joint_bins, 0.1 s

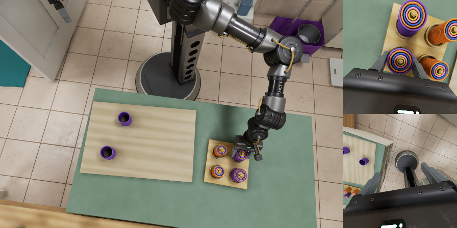R joints 135 -9 -108 86 -67 46 -172, 453 59 427, 0 0 -100, 0 -100 0, 110. L joints 105 141 -118 88 -48 -12 -88, -2 785 54, 20 33 -92, 86 -52 0, 60. Torso joints 875. Camera 363 748 1101, -14 -25 -96, -91 41 3

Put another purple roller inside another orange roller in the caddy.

128 128 128 128 128 128 128 255 128 128 128 128 128 128 128 159 128
